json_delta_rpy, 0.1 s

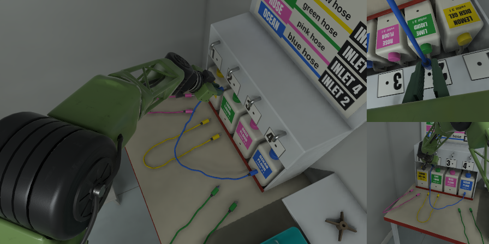R 1091 -57 281, 51 -47 -72, 68 73 0, 16. Base. Camera 558 -154 1015, 44 19 -88, 39 -92 -1

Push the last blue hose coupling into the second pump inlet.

{"arm": {"position": {"x": 1.4, "y": -3.9, "z": 2.6}, "grip": 0.00}}
